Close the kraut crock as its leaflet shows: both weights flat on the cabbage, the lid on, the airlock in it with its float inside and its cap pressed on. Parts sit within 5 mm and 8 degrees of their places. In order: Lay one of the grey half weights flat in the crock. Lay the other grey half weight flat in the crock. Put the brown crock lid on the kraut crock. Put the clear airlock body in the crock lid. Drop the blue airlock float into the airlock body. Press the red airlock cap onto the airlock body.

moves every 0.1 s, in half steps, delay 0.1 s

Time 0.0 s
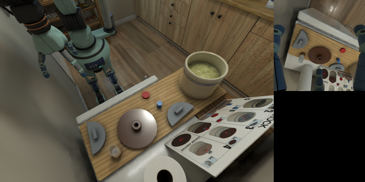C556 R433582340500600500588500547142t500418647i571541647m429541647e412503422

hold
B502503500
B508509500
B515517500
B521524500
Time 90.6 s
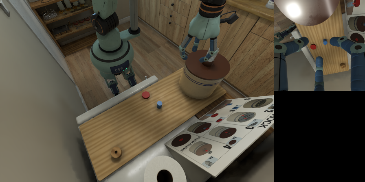C556 R548585346501600501471501404051t500466647i529517647m471516647e484511403

R425504456i499499500m501499500
R424504454m501500500
R424508452t500501500i499499500m501499500
R433524458i499500500m501500500
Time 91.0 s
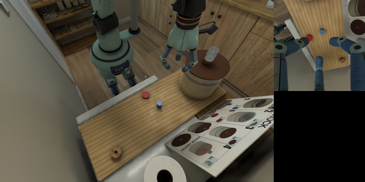C556 R532586336501600501471501404048t500467647i528516647m472516646e477509402

R445544466i500501500m500501500
R468568481i500501500m499500500
R489584495
R500588500
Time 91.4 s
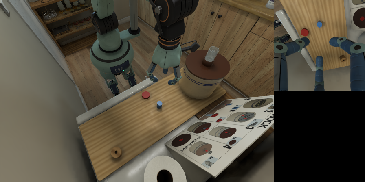C556 R524600332501600501471501404048t500468647i527516647m472516646e476510399

R500588500
R498588499
R498592501m501500500
R499586502
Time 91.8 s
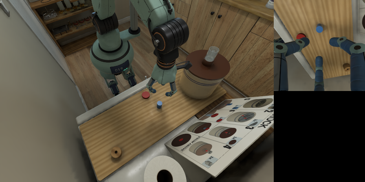C556 R523620332500600501471501404048t500468647i527516647m472516647e480514394

R502582501
R502570501
R500558500
R498546499
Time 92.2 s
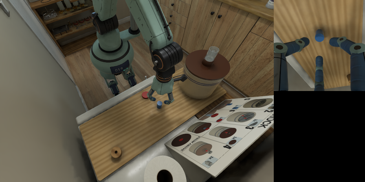C556 R524634332500600501471501404048t500468647i527516647m473516646e484518389

R498536501
R498524501
R498514499
hold
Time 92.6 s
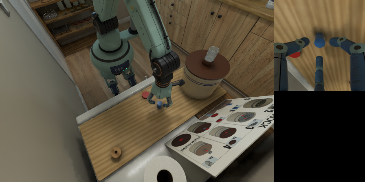C556 R523641332500600500471500404048t500468647i527516647m473516646e486521386

R500502500
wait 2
R500502500
R500504500
R500508500
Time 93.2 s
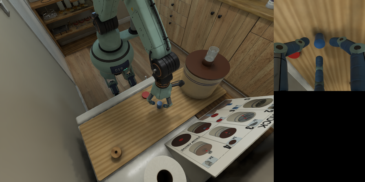C556 R523642332500600500471500404048t500468647i527516647m473516646e486522385

R500510500
R500514500
R500518500
R500518500
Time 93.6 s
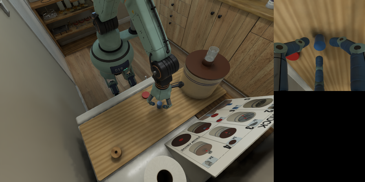C556 R523645332500600500471500404048t500468647i527516647m473516646e486523384

R500514500
R502510501
R502506501
hold
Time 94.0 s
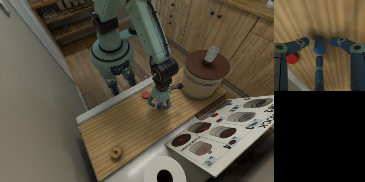C556 R523647332500600500471500404048t500468647i527516647m473516646e487524383

hold
Rt500505500i496497500m504498500
hold
Rt500505500i496497500m504498500
Rt500505500i496497500m504498500
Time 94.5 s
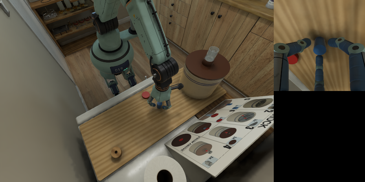C556 R524648332500600500471500404039t500473647i524514647m476514646e487525383

Rt500505500i496497500m504498500
Rt500505500i496497500m504498500
Rt500505500i495498500m504497500
Rt500505500i495498500m504497500
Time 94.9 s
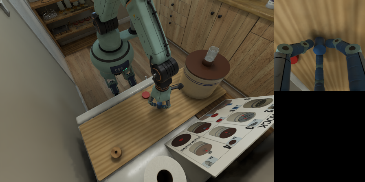C556 R524648332500600500471500404029t500478647i520511647m480512647e487525383

Rt500505500i495498500m504497500
Rt500501500i499499500m501500500
Rt500504498i494496497m506497497
Rt500508496i489493494m511494494
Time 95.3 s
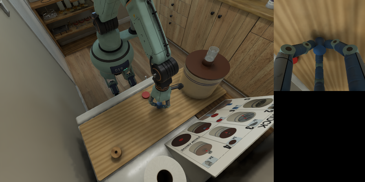C556 R524647332500600500471500404024t500481647i517510647m482510647e487525383

Rt500511495i486492492m514492493
hold
hold
R500498500
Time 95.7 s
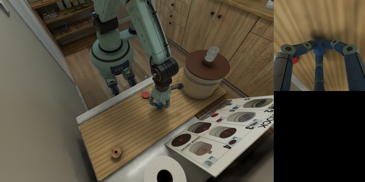C556 R524648332500600500471500404021t500483646i516509646m483509646e487525383

R501494498
R501486498
R500478500
R499472502
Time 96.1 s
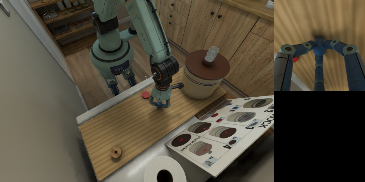C556 R524645331500600500471500404021t500483646i516509646m483509646e487524384

R500466500
R500458500
R500448500
R499440502
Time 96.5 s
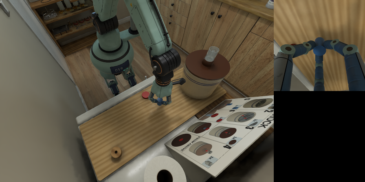C556 R524635332500600500471500404021t500483646i516509646m483509646e484519388

R501434502
R502428501
R501422498
R501418498
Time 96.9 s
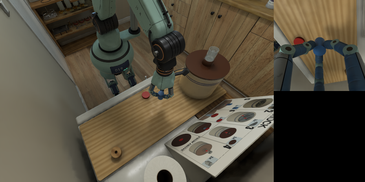C556 R524620332501600500471500404021t500483646i516509646m483509646e480514394

R501414498
R504412501
R507412504
R514414508
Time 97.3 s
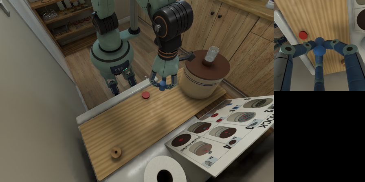C556 R524600332501600500471500404021t500483646i516509646m483509646e477510399

R523418515
R537428523
R550436528
R561448536
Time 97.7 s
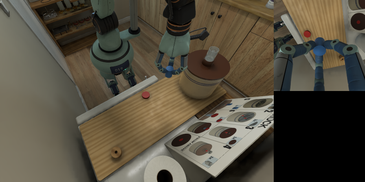C556 R531585336500600500471500404021t500483646i516509646m483509646e476509402

R565462541
R569476542
R573486543t500510495i487494494m513494494
R576494546
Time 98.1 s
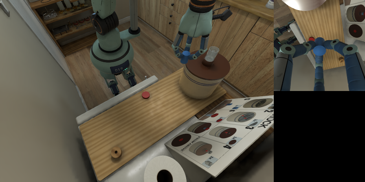C556 R545578345500600500471500404021t500483646i516509646m483509646e481510404

R576498546
R575498546
R571498545
R564498539
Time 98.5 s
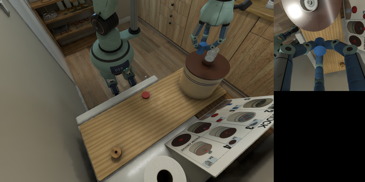C556 R562577355500600500471500404021t500483646i516510646m483510646e490513404

R557500534
R552500531
R545502525
R536508520
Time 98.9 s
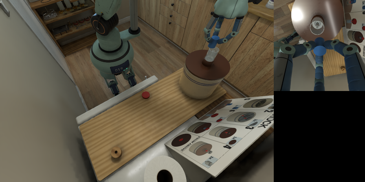C556 R576577362500600500471500404021t500483646i516510646m483510646e500519405

R527514514
R514520508
R503520503
R500514500
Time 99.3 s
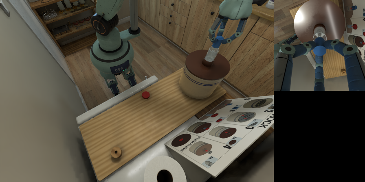C556 R579580364500600500471500404021t500483646i516510646m483510646e502520405

R500508500
hold
R500502500
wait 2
R500502500
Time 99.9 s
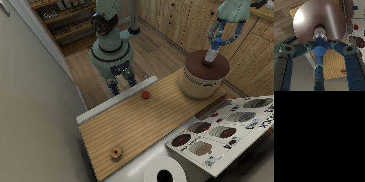C556 R579582364500600500471500404021t500483646i516510646m483510646e502520405

R501506498t500509496i487493493m514494493
R498510499
R498512499
R500514500
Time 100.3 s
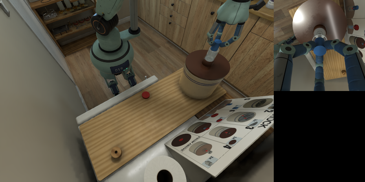C556 R579583364500600500471500404021t500483646i516510646m483510646e502520405

R500516500
R500516500
R502516499
R502514499
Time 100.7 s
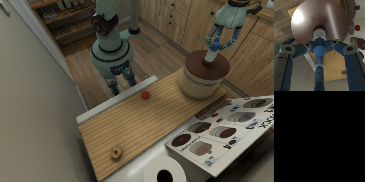C556 R579587364500600500471500404021t500483646i516510646m483510646e502520405

R500514500
hold
hold
hold
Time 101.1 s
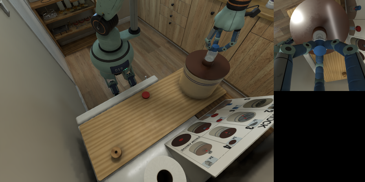C556 R579589364500600500471500404021t500483646i516510646m483510646e502520404

R500502500
R500504500t500507497i490495495m510495495
Rt500502499i496498499m503498499
Rt500499500i501500500m499501500
Rt500497500i503502500m497502500
Rt500496500i504502500m496502500
Rt500497500
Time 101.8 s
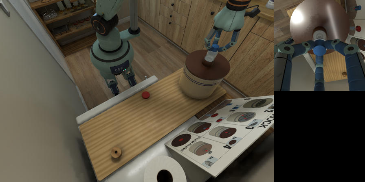C556 R579589364500600500471500404026t500480646i517510645m481511646e502520404

Ri504502501m498501500
Ri504503502m501500500
Ri505503502m501500500
hold
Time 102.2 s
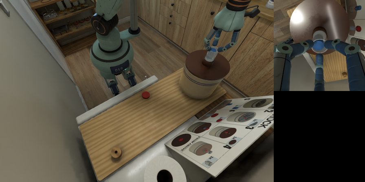C556 R579589364500600500471500404028t500478646i517510645m480512646e502520404

Ri506504502
Ri507504503
Ri507505503
Ri508505503
R502496501
R502490501t500498500i510506503m499500500
R500480500t500497500i504502501m498501501
R494470500t500496500i500500499m497501500
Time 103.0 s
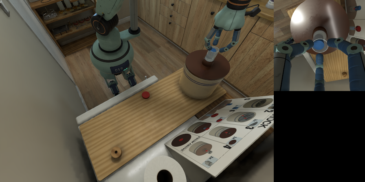C556 R579587364500600500471500404035t500477646i526515648m480512646e502520405

R478474496i498498499m497501501
R457482490t500496500i499499499m497502500
R435494486
R421504484t500496500i502501500m497502500
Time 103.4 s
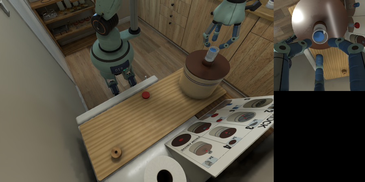C556 R575583364500600500471500404039t500473646i525514647m477513646e498517405

R414510482
R410512481t500497500i503502500m497502500
R408512479
R410512479t500497500i503502500m497502500
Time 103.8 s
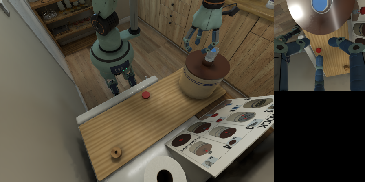C556 R556585360501600500471500404045t500469646i526515647m474515646e485509408

R410512479m497501500
R410512479t500497500i503502500m496501500
R410512479
R410512479t500496500i503502500m497502500
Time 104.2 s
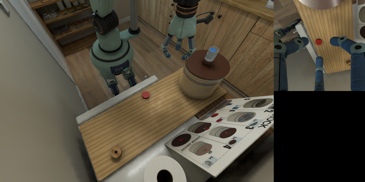C556 R533588355501600500471501404053t500466646i530517647m470517646e471503413

R414510480t500497500
R414514482t500497500i503502500m498502500
R417528483i502501500
R429548486
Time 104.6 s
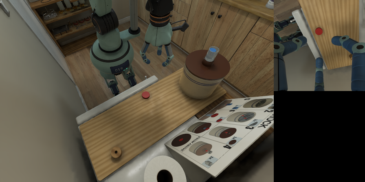C556 R517590351501600500471501404059t500462646i532519647m468519647e465502417

R457568490m499500500
R485584496
R496592499
R499590502
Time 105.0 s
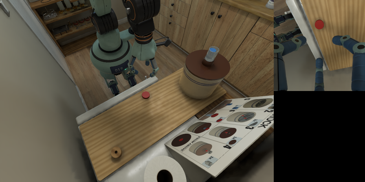C556 R506605349501600501471501404061t500461646i533519647m467519647e465502414

R499592502
R500592500
R500588500
R499582502
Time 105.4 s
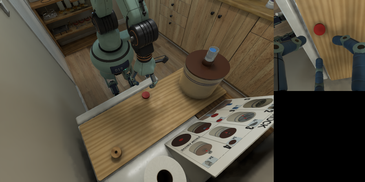C556 R506628349500600501471501404061t500461646i533519647m466519647e472508403

R499574502
R499564502
R499550502
R500538500
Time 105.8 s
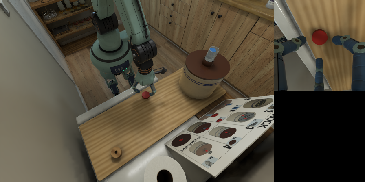C556 R506642350500600501471501404061t500461646i533519647m466519647e477512396

R500526500
R500516500
hold
hold
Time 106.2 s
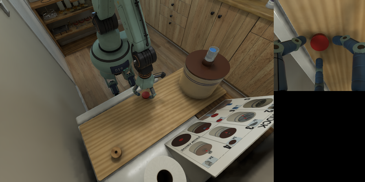C556 R506648350500600500471500404061t500461646i533519647m466519647e479515392

hold
R500502500
R500504500
R500506500
